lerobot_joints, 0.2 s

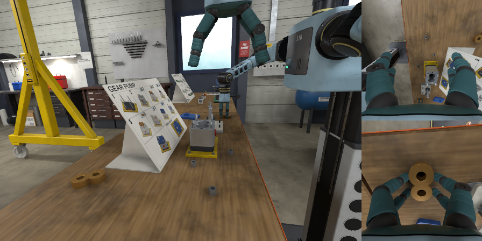R joints 90 84 -114 124 -104 70 136, 354 -336 20, 0 0 -100, 6 100 0, 43, tips 19 -30 131, 19 29 131, -19 29 131, -19 -30 131. L joints 124 79 -95 111 -73 114 34, 379 366 313, 0 1 -100, 100 -2 0, 112, tips 19 66 131, 19 -66 131, -19 -66 131, -19 66 131. Torso joints 755. Base. Camera 395 748 294, 20 -94 -27, -98 -20 -5
{"right_j1.pos": 89.9, "right_j2.pos": 84.3, "right_j3.pos": -114.2, "right_j4.pos": 124.0, "right_j5.pos": -104.3, "right_j6.pos": 70.0, "right_j7.pos": 135.8, "right_grip.pos": 38, "right_thumb_x.pos": 18.6, "right_thumb_y.pos": -30.0, "right_thumb_z.pos": 131.0, "right_index_x.pos": 18.6, "right_index_y.pos": 29.0, "right_index_z.pos": 131.1, "right_middle_x.pos": -18.6, "right_middle_y.pos": 28.9, "right_middle_z.pos": 131.1, "right_ring_x.pos": -18.6, "right_ring_y.pos": -30.2, "right_ring_z.pos": 131.2, "left_j1.pos": 123.5, "left_j2.pos": 79.5, "left_j3.pos": -94.7, "left_j4.pos": 111.3, "left_j5.pos": -73.5, "left_j6.pos": 114.0, "left_j7.pos": 33.7, "left_grip.pos": 100, "left_thumb_x.pos": 18.7, "left_thumb_y.pos": 66.0, "left_thumb_z.pos": 131.1, "left_index_x.pos": 18.6, "left_index_y.pos": -66.2, "left_index_z.pos": 130.9, "left_middle_x.pos": -18.6, "left_middle_y.pos": -65.9, "left_middle_z.pos": 130.8, "left_ring_x.pos": -18.6, "left_ring_y.pos": 66.1, "left_ring_z.pos": 131.1, "t1.pos": 755.0, "forward.pos": 0.0, "left.pos": 0.0, "turn_left.pos": 0.0}

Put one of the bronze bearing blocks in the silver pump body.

{"right_j1.pos": 90.1, "right_j2.pos": 84.5, "right_j3.pos": -114.1, "right_j4.pos": 124.2, "right_j5.pos": -104.2, "right_j6.pos": 70.3, "right_j7.pos": 135.7, "right_grip.pos": 23, "right_thumb_x.pos": 18.6, "right_thumb_y.pos": -7.1, "right_thumb_z.pos": 123.9, "right_index_x.pos": 18.6, "right_index_y.pos": -3.0, "right_index_z.pos": 118.1, "right_middle_x.pos": -18.6, "right_middle_y.pos": -3.1, "right_middle_z.pos": 118.1, "right_ring_x.pos": -18.6, "right_ring_y.pos": 3.8, "right_ring_z.pos": 118.2, "left_j1.pos": 123.5, "left_j2.pos": 79.5, "left_j3.pos": -94.7, "left_j4.pos": 111.3, "left_j5.pos": -73.5, "left_j6.pos": 114.1, "left_j7.pos": 33.7, "left_grip.pos": 100, "left_thumb_x.pos": 18.4, "left_thumb_y.pos": 66.2, "left_thumb_z.pos": 130.8, "left_index_x.pos": 18.6, "left_index_y.pos": -65.9, "left_index_z.pos": 131.6, "left_middle_x.pos": -18.6, "left_middle_y.pos": -66.6, "left_middle_z.pos": 131.1, "left_ring_x.pos": -18.6, "left_ring_y.pos": 66.2, "left_ring_z.pos": 131.0, "t1.pos": 755.0, "forward.pos": 0.0, "left.pos": -0.1, "turn_left.pos": 0.0}
